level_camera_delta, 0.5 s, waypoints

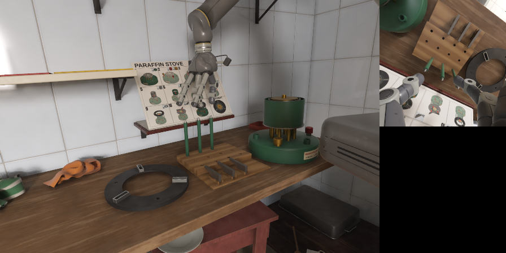R 53 113 799, 0 100 1, -56 1 -83, 62, tips 0 -52 176, 30 125 157, 0 33 178, -30 124 157. Base. Camera 355, -2 25 97, 100 6 0

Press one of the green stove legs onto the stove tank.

R429526491500491499473t500523500i500500500m500494500r500499501 B500500500
